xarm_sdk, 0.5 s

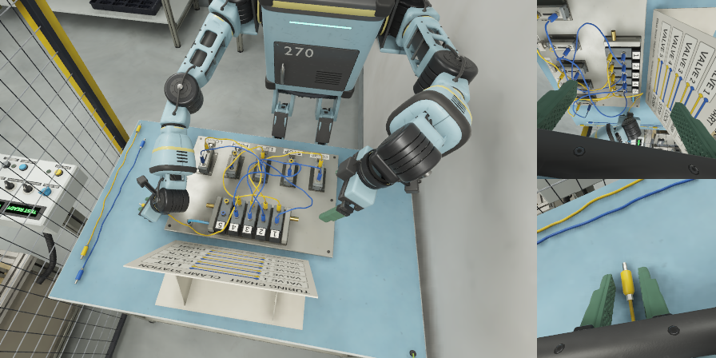R 574 -484 14, -16 -69 -70, -97 22 1, 28. L 619 75 342, -9 -37 -93, 97 -25 1, 110. Base. Camera 943 -26 911, -51 -7 -86, -15 99 1
right.set_servo_cartesian([574.3, -483.9, 14.0, 179.4, -45.4, -102.6])
right.set_gripper_position(220)
left.set_servo_cartesian([619.3, 74.5, 342.3, 179.4, 22.2, 75.1])
left.set_gripper_position(847)
base.move(0.0, 0.0, 0.0)

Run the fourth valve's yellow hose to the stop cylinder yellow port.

right.set_servo_cartesian([574.3, -484.1, 7.6, 179.7, -45.5, -102.8])
base.move(0.0, -0.1, 0.0)
